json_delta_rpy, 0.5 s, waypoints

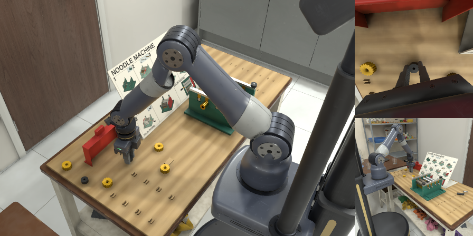R 521 85 785, 0 0 -100, 15 -99 0, 24. Base. Camera -36 744 1791, 35 -64 -69, -87 -49 1

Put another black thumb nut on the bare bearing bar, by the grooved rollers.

{"arm": {"position": {"x": -99.6, "y": -130.9, "z": 75.4}, "grip": 0.00}, "base": {"forward": 0.0, "left": 0.2, "turn_left": 0.0}}
